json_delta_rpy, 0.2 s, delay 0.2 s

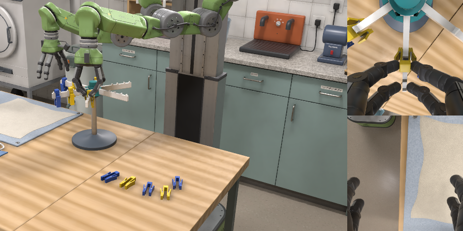R 346 -473 164, 0 0 -100, 100 7 0, 126, tips 18 -74 147, 18 74 147, -18 74 147, -18 -74 147. L 618 -67 235, 15 8 -99, -49 87 0, 13, tips 18 14 146, 18 -15 147, -18 -13 146, -18 10 147. Base. Camera 1740 828 741, -83 -42 -38, -47 88 5

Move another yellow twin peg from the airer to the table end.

{"left": {"position": {"x": 0.8, "y": 0.2, "z": 27.0}, "grip": 0.00, "thumb": {"thumb_x": 0.0, "thumb_y": -7.3, "thumb_z": -3.0}, "index": {"index_x": 0.0, "index_y": 10.0, "index_z": -3.9}, "middle": {"middle_x": 0.0, "middle_y": 10.1, "middle_z": -4.8}, "ring": {"ring_x": 0.0, "ring_y": -10.7, "ring_z": -4.3}}}
